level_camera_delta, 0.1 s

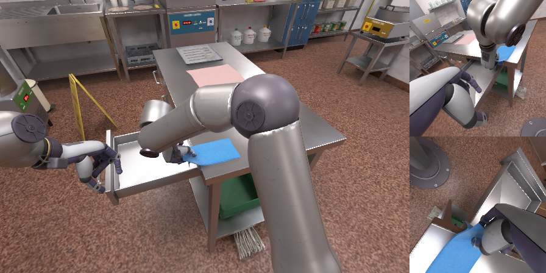R -47 537 467, 68 62 38, -68 73 3, 0, tips 17 45 135, 23 61 136, 6 32 81, -11 28 71. L -254 441 305, 21 97 -12, -26 -7 -96, 24, tips 16 -20 137, 25 -83 138, 6 -36 98, -11 -31 88. Camera 1449, 0 69 73, 100 0 0

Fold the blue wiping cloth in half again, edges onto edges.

R501500501498500507501t500504498i500495498m500500501r500501504 L500500500500500500499t500500500i500500500m500500500r500500500
